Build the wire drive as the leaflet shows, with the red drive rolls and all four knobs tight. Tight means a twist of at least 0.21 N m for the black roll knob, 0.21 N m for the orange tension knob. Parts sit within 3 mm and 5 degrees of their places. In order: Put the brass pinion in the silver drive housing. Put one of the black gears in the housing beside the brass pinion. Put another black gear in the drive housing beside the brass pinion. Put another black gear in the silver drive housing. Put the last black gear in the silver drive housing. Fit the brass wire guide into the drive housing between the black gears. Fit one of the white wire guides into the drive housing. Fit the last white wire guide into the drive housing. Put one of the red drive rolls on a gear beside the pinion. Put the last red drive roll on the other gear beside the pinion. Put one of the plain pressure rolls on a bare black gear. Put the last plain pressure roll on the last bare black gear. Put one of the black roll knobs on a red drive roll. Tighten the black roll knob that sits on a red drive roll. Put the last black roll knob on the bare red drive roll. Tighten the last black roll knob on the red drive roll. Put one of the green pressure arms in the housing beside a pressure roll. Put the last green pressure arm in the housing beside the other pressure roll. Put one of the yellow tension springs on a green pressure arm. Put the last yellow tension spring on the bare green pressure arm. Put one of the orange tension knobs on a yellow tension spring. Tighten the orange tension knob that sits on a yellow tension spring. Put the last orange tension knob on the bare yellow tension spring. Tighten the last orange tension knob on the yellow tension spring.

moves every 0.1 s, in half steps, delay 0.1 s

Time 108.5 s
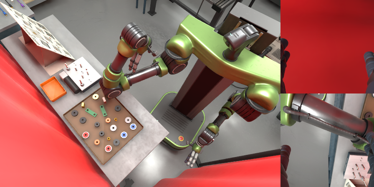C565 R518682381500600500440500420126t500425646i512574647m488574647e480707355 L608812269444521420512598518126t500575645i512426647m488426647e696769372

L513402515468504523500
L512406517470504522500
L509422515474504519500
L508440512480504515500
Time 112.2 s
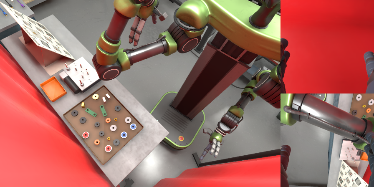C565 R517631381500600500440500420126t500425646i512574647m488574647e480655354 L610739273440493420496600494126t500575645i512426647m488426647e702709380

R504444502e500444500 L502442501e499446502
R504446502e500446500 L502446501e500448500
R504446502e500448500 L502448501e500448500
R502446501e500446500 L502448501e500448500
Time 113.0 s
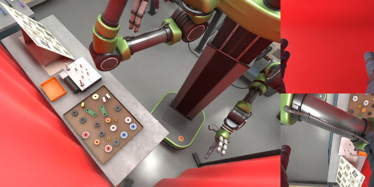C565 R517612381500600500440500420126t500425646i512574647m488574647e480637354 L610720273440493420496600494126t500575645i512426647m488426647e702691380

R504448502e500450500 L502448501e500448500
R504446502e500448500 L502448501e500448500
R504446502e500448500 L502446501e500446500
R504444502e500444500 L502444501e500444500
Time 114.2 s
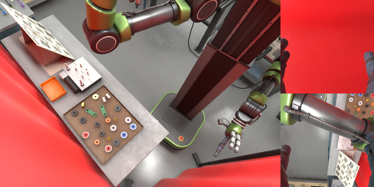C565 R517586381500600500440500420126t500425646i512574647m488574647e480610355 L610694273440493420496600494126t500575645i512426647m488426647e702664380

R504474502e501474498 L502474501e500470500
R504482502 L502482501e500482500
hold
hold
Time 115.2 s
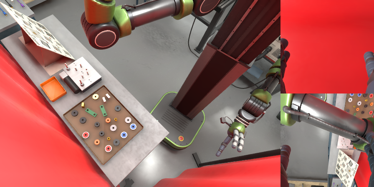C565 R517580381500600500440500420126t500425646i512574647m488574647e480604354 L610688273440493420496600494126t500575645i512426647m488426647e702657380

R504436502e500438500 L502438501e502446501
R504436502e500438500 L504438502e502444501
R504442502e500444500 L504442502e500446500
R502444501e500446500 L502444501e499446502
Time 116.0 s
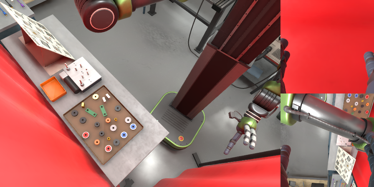C565 R517560381500600500440500420126t500425646i512574647m488574647e480584354 L610668273440493420496600494126t500575645i512426647m488426647e702638380

R504454502e500456500 L504456502e498446499
R504468502 L504468502e498460499
hold
hold
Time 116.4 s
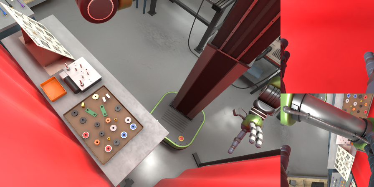C565 R517553381500600500440500420126t500425646i512574647m488574647e480578354 L610661273440493420496600494126t500575645i512426647m488426647e702630380

hold
L502498501
B499493498
B496481494
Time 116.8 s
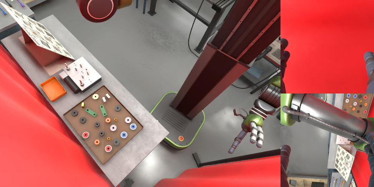C565 R517553381500600500440500420126t500425646i512574647m488574647e479578355 L610661273440493420496600495126t500575645i512426647m488426647e702631380

B492467489
B489457485
B488449482
B488446481
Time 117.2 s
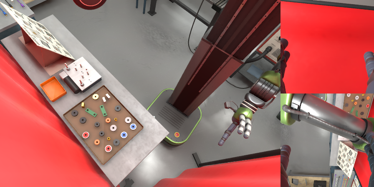C565 R507553398500600501437500423126t500425646i512574647m488574647e468578375 L596661286437493423496600495126t500575645i512426647m488426647e692630390

B488449482
B490457485
B493469489
L515504488501500503500 B497484494
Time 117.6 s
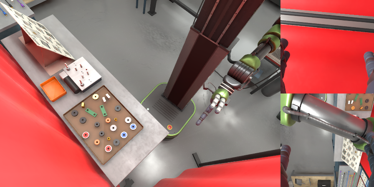C565 R494554420501600500433500426126t500425646i512574647m488574647e456578394 L577661304434493425496600494126t500575645i512426647m488426647e679631402

hold
hold
L508500490
hold
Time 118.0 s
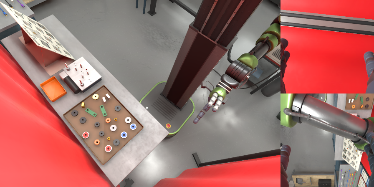C565 R496553418500600501433500426126t500425646i512574647m488574647e456578395 L579662302434493425495600495126t500575645i512426647m488426647e679630402

hold
hold
hold
hold
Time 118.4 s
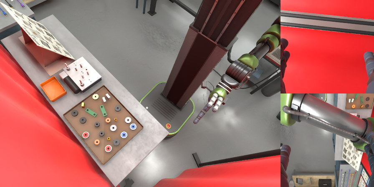C565 R494553420500600500433500426126t500425646i512574647m488574647e455578396 L577661304433493426495600495126t500575645i512426647m488426647e679630402

hold
hold
E500510
E501535
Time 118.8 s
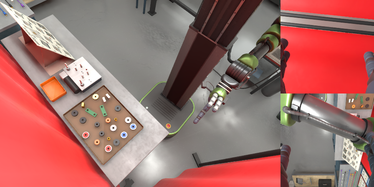C565 R495553419500600500433500426126t500425646i512574647m488574647e455578396 L578661303434493426495600495126t500575645i512426647m488426647e679631402

E502568
E502595
E502603
E502588
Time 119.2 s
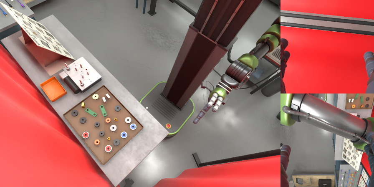C565 R495553420500600500433500426126t500425646i512574647m488574647e455578396 L578661303434493426495600495126t500575645i512426647m488426647e679631402

E501557
hold
hold
hold
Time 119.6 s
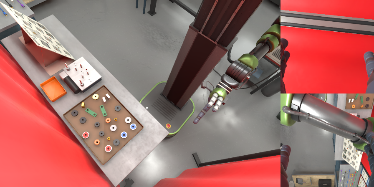C565 R495553419500600500433500426126t500425646i512574647m488574647e455578396 L578661303434493426495600495126t500575645i512426647m488426647e679631402

hold
hold
hold
R497500501505498498500
R489500500512494496500
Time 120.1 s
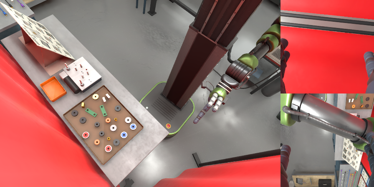C565 R495553419500600500433500426126t500425646i512574647m488574647e455578396 L578661303434493426495600495126t500575645i512426647m488426647e679631402

R472504501524488492500
R455506496536480488500
R431512490552472485500
R414518479566464483500
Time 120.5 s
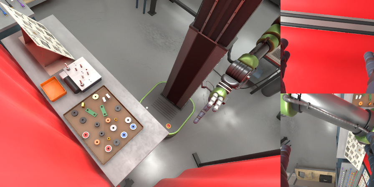C565 R489554420505599516440516422126t500425646i512574647m488574647e460588388 L578661303434493426495600495126t500575645i512426647m488426647e679631402

R399526468574458489500
R394534459575452493500
R394538451573448499500
R398542448570446502500
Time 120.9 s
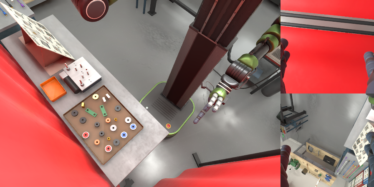C565 R472558415504582556462553425126t500425646i512574647m488574647e475609377 L578661303434493426495600495126t500575645i512426647m488426647e679630402

R400546447566446507500
R403550445563446508500
R403552444562444510500
R405554444562442512500
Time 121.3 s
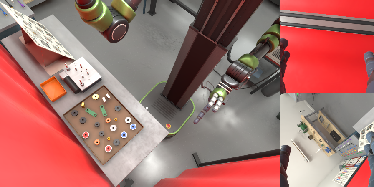C565 R454566406480554582481580442126t500425646i512574647m488574647e491629377 L578661303434493426495600495126t500575645i512426647m488426647e679630402

R407554445562438512500
R407556447561436514500
R408556449561432514500
R408556454561428514500
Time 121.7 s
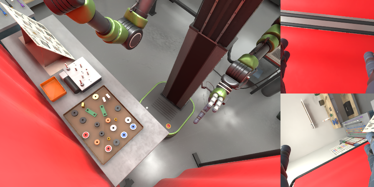C565 R436574396447521582491595471126t500425646i512574647m488574647e506646389 L578661303434493426495600495126t500575645i512426647m488426647e679630402

R410556455558426510500
R413560453556424505500
R418566451549422501500
R424574451544422495500
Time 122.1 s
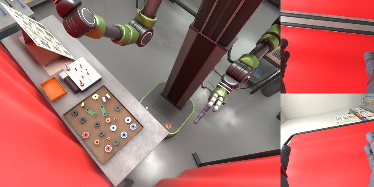C565 R419584387416493554493600501126t500425646i512574647m488574647e518657406 L578661303433493426495600495126t500575645i512426647m488426647e679631402

R432580452538424488500
R441588453535426481500
R453594455529426472500
R464596457526428469500
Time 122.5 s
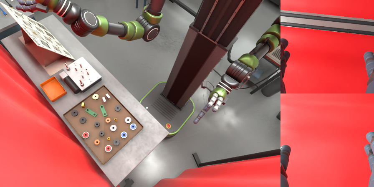C565 R407598377401493511495598521126t500425646i512574647m488574647e526661417 L578661303433493426495600495126t500575645i512426647m488426647e679631402

R482582468522440470500
R495568479518454473500
R504556484515464476500
R507552486513468477500
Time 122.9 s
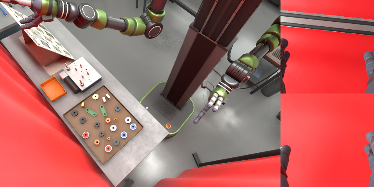C565 R404612371403509480502595531126t500425646i512574647m488574647e528662421 L578661303433493426495600495126t500575645i512426647m488426647e679631402

R520562480517462470500
R537578475522452463500
R553590472526448458500
R562594469528450457500
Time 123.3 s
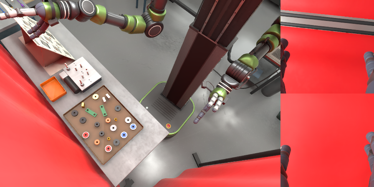C565 R408625366415531457511589544126t500425646i512574647m488574647e530662423 L578661303434493426495600495126t500575645i512426647m488426647e679631402

R565592468528454457500
R564594466531458456500
R558596464533462457500
R553598460537466456500
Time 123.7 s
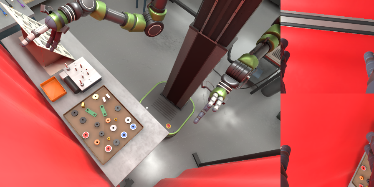C565 R419642360440558445518576562126t500425646i512574647m488574647e529662423 L578661303434493426495600495126t500575645i512426647m488426647e679631402

R549600458539470457500
R544600454542474456500
R540602449544478456500
R536600441547484458500
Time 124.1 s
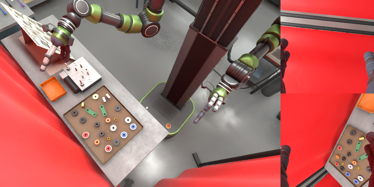C565 R428661352467582454522554581126t500425646i512574647m488574647e522661419 L578661303434493426495600495126t500575645i512426647m488426647e679631402

R535594434551488459500
R532586429553492464500
R530570430549496471500
R528554436544498480500
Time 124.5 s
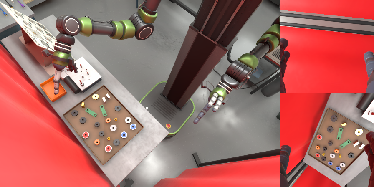C565 R434678342491598480525522594126t500425646i512574647m488574647e512656409 L578661303434493426495600495126t500575645i512426647m488426647e679631402

R522534451532500488500
R517520466522500493500
R512508483512500496500
R506502494
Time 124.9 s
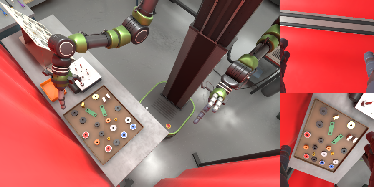C565 R438684333499600499526501597126t500425646i512574647m488574647e509652401 L578661303434493426495600495126t500575645i512426647m488426647e679630402

hold
hold
hold
hold
hold
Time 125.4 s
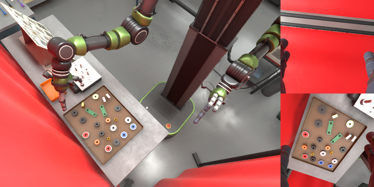C565 R438685333500600500526500597126t500425646i512574647m488574647e508652401 L578661303434493426495600495126t500575645i512426647m488426647e679631402

R503496503
hold
hold
R501498503
hold
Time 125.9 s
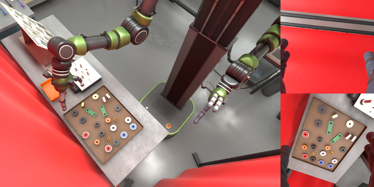C565 R438684333500600500526500597126t500425646i512574647m488574647e508652401 L578661303434493426495600495126t500575645i512426647m488426647e679631402

hold
R505488508500504500500t500507500i500494500m500494500
R509484516500508500500t500512500i500488500m500488500
R519516530500516500500t500511500i500489500m500489500
R525562543500522500500t500511499i500490499m500490499
